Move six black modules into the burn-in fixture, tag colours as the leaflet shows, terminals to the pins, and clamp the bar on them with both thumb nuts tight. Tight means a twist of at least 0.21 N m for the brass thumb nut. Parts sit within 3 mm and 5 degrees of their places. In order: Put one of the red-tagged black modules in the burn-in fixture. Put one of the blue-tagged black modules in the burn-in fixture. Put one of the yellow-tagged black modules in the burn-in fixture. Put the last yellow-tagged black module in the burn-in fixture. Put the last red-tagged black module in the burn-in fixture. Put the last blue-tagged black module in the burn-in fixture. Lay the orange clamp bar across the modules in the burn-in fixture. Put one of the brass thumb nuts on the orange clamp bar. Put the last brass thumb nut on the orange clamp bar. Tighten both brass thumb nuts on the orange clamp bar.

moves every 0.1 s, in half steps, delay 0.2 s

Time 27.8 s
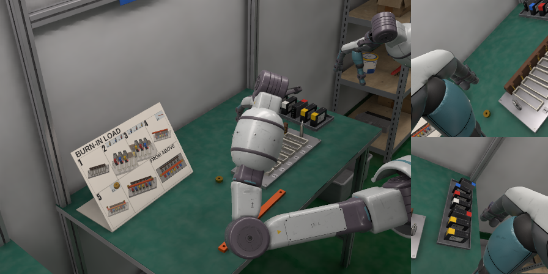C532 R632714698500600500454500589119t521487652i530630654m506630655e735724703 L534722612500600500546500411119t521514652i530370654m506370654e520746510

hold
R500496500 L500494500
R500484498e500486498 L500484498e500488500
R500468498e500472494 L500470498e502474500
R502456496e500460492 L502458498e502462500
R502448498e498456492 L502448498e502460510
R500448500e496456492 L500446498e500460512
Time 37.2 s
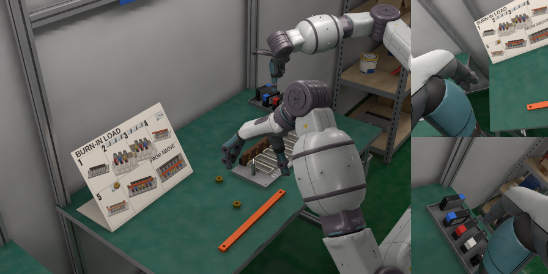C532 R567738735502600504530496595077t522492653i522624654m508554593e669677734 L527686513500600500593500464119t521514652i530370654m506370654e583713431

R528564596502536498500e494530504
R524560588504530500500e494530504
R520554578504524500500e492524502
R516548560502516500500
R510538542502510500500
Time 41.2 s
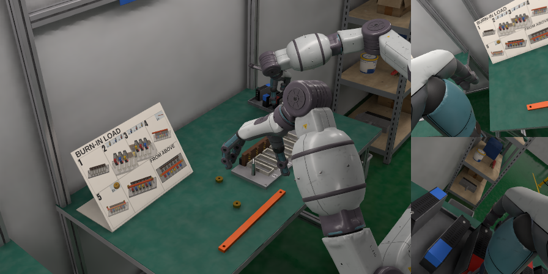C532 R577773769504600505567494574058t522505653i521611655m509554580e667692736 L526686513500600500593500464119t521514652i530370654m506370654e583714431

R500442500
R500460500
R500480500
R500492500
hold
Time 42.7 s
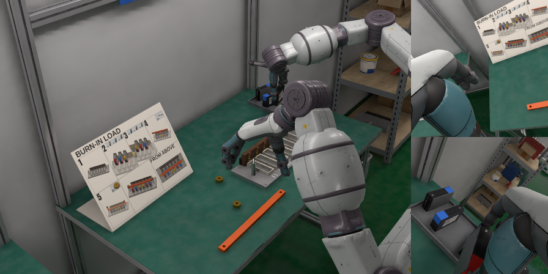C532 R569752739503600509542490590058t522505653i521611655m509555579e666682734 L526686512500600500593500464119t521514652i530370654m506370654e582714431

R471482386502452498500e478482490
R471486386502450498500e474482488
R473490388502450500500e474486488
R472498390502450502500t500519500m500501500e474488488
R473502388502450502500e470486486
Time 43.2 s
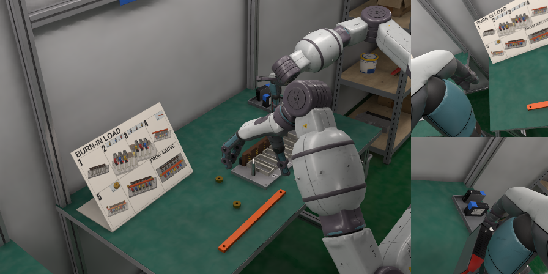C532 R562748709501599513499487599058t522505653i521611655m509555579e660677732 L526686513500600500593500464119t521514652i530370654m506370654e583714431

R473508388504450502500e464490484
R471510388504452502500e458494482
R471514388502454502500e454494478
R471516386500456502500e452498478
R473518386500458502500e446500472
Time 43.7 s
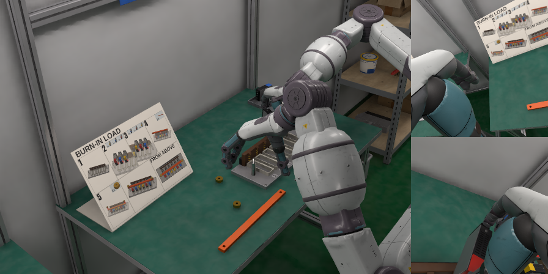C532 R555750680493598516457482588058t521505653i521611655m509556579e651674727 L527686513500600500593500464119t521514652i530370654m506370654e583714431

R471518388500460502500e442500468
R472518394500466502500e440498464
R474516404500474502500e440500462
R480518424500482502500e450508470
R486520446498490502500e460512474
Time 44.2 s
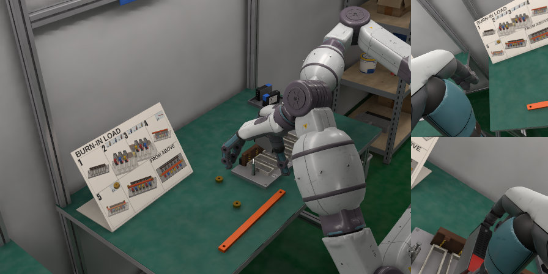C532 R548754651486598514429480568059t521505653i521611655m509556579e636673719 L527686513500600500593500464119t521514652i530370654m506370654e583714431

R492512474498494502500
R496504492
hold
hold
R500516502498502502500
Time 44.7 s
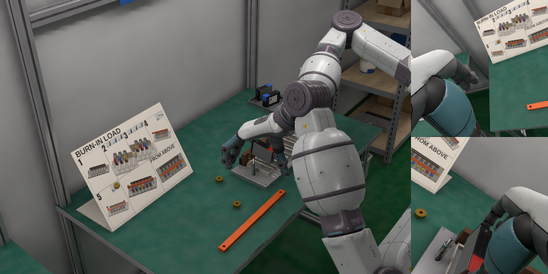C532 R545758641485598513425480563058t521505653i521611655m509556579e627674713 L526686513500600500593500464119t521514652i530370654m506370654e583714431

R498534502
R496544504
R496540506e490520496
R498536504e490516494
R498528502e494514498
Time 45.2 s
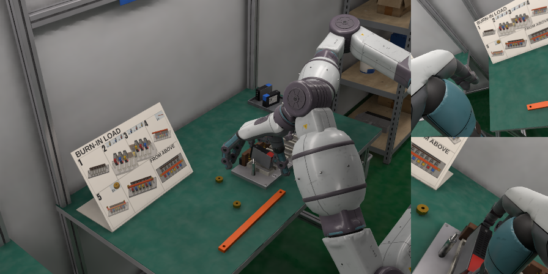C532 R544765641484598513426480564059t521505653i521611655m509556579e626679713 L526686513500600500593500464119t521514652i530370654m506370654e583714431

R500522500e496514500
R500516500t501513500i502486501e496506498
Rt500504500i501495500e496500496
R502506500t499500500i500501500
Rt500499500
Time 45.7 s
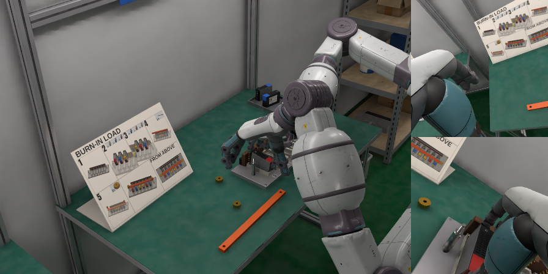C532 R544770642483598513426479564059t521505653i521612655m509556579e624682713 L526686513500600500593500464119t521514652i530370654m506370654e582714431

Rt500499500
Rt500499500i500499500
Rt500497500i500502500
Rt500493500i500506500m500499504
Rt501493500i501507500m500498508
Ri501507500m500498509
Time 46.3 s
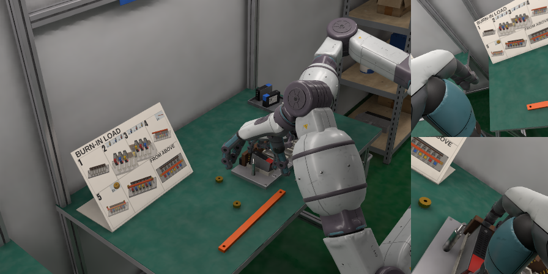C532 R544771642483598513426479563062t520503653i521615654m509556579e624682713 L527686513500600500593500464119t521514652i530370654m506370654e583713431

Rm500500508
Rm500500506
hold
Ri500499500
Ri500498500
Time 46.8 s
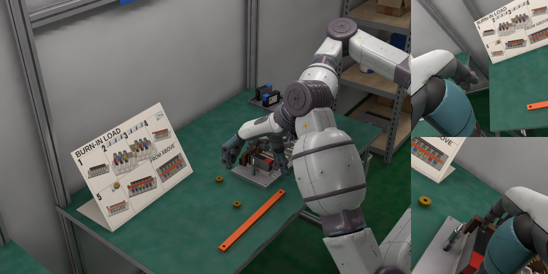C532 R544771642484598513426479564073t521496653i522624654m509554591e624682713 L527686513500600500593500464119t521514652i530370654m506370654e583713431

R500498502i500498500
R502478510i500497501m500501501
R504460524500502500500t500498500i499500501
R510456554500512500500t500496500i499502500e542474524
R516466584500522498500i500502500e554484534
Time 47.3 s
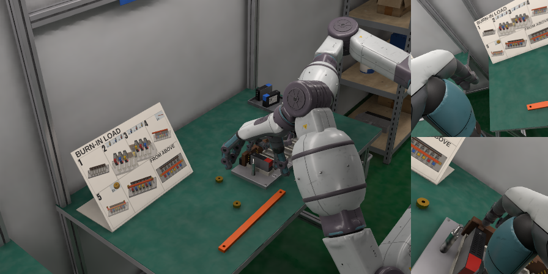C532 R544768643484598513426479564072t521496653i522622655m509554593e625681714 L526686513500600500593500464119t521514652i530370654m506370654e583713431

R518478604498530498500e558492534
R517490614498536498500e554502532
R519498614498540496500e548504528
R519496612498544496500e542504524
R519500612498548498500e536508520
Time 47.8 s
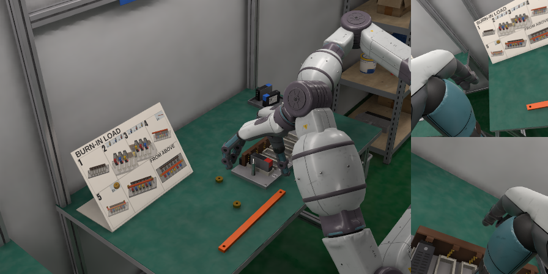C532 R548762668488598515443481580077t521492653i522623655m509555593e639678722 L527686513500600500593500464119t521514652i530370654m506370654e582714431

R517498612498550498500e532510518
R517500612498552498500e524512514
R517498612498552498500e522510512
R520502610498552498500e518512510
R520502610498554498500e514512508
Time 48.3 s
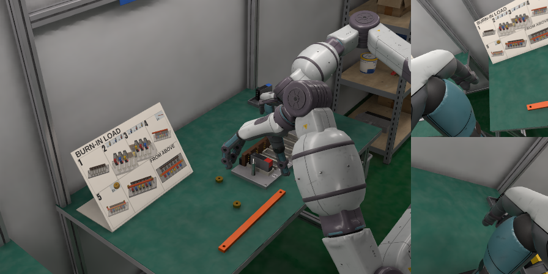C532 R553761697496599514483486597076t521492653i522622655m509555593e649681728 L527686513500600500593500464119t521514652i530370654m506370654e582714431

R518498610498554498500e510510506
R517498612498554500500e510510506
R517498614498552500500e510512506
R519500614498550500500e506512504
R519500612498548500500e502510502
